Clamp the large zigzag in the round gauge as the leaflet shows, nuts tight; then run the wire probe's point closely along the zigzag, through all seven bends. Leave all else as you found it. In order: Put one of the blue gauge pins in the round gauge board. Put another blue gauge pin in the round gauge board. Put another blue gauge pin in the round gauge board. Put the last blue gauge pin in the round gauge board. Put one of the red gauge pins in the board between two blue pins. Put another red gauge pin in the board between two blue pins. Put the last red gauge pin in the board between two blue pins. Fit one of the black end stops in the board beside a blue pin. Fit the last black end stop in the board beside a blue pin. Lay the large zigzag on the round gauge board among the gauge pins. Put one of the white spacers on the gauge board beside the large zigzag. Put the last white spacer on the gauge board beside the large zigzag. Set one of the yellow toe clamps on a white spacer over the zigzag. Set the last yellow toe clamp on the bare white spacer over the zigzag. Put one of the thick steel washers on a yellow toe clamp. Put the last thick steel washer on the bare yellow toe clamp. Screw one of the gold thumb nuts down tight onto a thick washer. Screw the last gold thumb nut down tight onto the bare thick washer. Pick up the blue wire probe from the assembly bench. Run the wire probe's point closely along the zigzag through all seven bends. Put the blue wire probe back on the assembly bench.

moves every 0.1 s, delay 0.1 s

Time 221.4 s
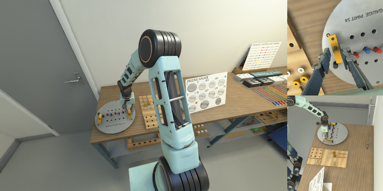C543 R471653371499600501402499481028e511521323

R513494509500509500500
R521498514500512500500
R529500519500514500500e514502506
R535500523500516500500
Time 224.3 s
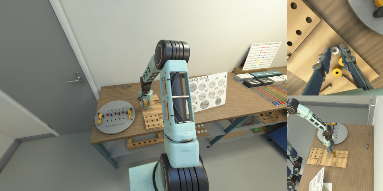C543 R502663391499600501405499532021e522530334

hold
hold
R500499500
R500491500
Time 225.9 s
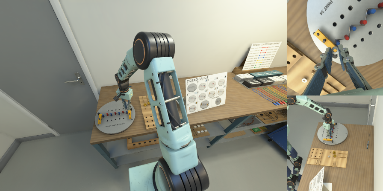C543 R463648377499600501405499531018e505523322

R449500481
R450500482
R449500482
R449500482500499501500
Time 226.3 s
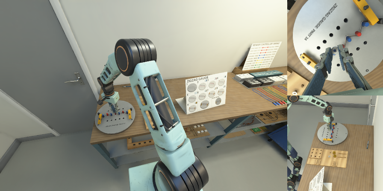C543 R440648368499600500405499531018e492526320

R450501482
R455502484
R463503486
R476507491
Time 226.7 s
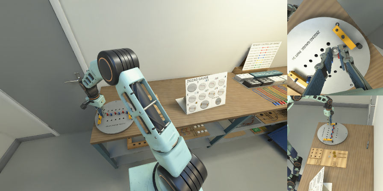C543 R417649359499600500405499530018e479533317

R489511496
R497508500
hold
hold
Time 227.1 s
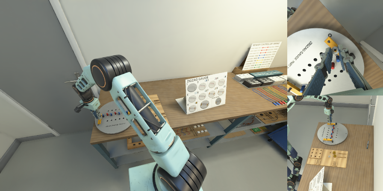C543 R412652357498600500405499530018e476536317

hold
hold
R500502500500500499500
R500505500
R500506500
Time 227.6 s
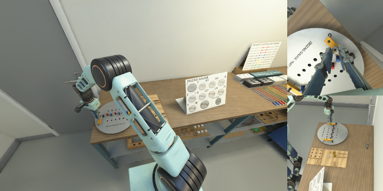C543 R412652357499600500405499530018e476536317

R500506500
R500506500
R500506500
R500505500
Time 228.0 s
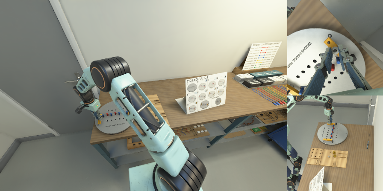C543 R413655357499600500405499530018e475537318

R500505500500500500510
R500503500
R500501500
hold
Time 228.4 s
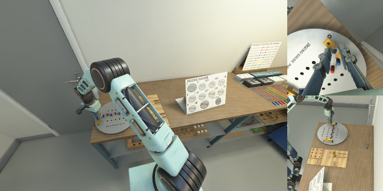C543 R412657357499600500405499530028e474538318

hold
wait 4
R502491501
R506483502
R518482506
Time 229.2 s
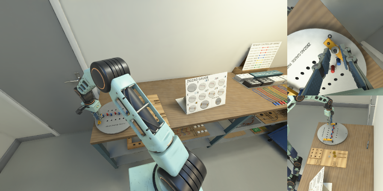C543 R413656357499600500405499530028e475538318

R531487510500500500503
R541493515
R548498517
R551500518
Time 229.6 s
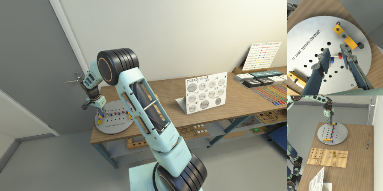C543 R425650362499600501405499530031e483530318

R551500518
R550500517
R550500517
R551500517
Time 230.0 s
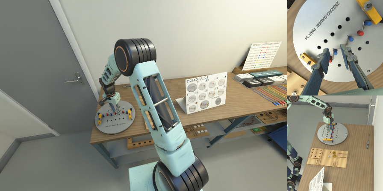C543 R447650370499600501405498530031e495525320

R551500517500501500500
R550500517
R550500517e527498507
R551500517
